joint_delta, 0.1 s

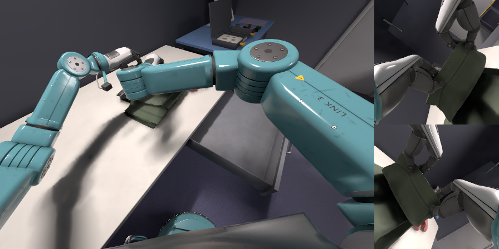R joints 106 -5 -101 76 -156 94 -95, 661 23 986, 53 -35 -77, 82 -2 57, 0, tips 17 43 122, 22 58 125, 4 56 124. L joints 68 25 -33 75 75 -44 -37, 728 124 986, 53 -36 -77, -46 64 -62, 1, tips 17 -42 122, 22 -59 126, 4 -57 124. Torso joints 215. Base. Head -8 52. Camera 182 -10 1261, 61 -8 -79, -14 -99 0

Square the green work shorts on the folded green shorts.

R485492500510504512519500t501511496i499487495m501497498 L476522499531488496520499t501487495i498514494m500504498
